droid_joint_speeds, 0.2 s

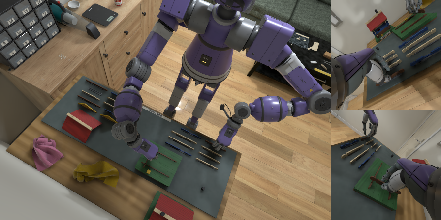R joints 58 13 -38 58 73 -77 -71, 517 -30 72, 0 8 -100, -1 100 8, 0, tips 15 39 124, 24 52 126, 6 53 125, -10 42 56. L joints 38 75 -79 135 -5 -60 90, 302 237 51, 7 0 -100, -100 -1 -7, 13, tips 15 -33 125, 23 -61 126, 6 -60 125, -10 -40 66. Torso joints 521. Base. Camera 739 54 970, -46 -13 -88, -45 89 11

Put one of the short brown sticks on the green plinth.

[-0.02, 0.01, 0.00, 0.02, -0.01, 0.01, 0.02, 1.00, 0.000, 0.000, 0.000, 0.000, 0.000, 0.000, 0.000, 0.000, 0.000, 0.000, 0.000, 0.000, 0.00, 0.00, 0.00, 0.00, 0.00, 0.00, 0.00, 0.87, 0.000, 0.000, 0.000, 0.000, 0.000, 0.000, 0.000, 0.000, 0.000, 0.000, 0.000, 0.000, 0.000, 0.000, 0.000, 0.00]
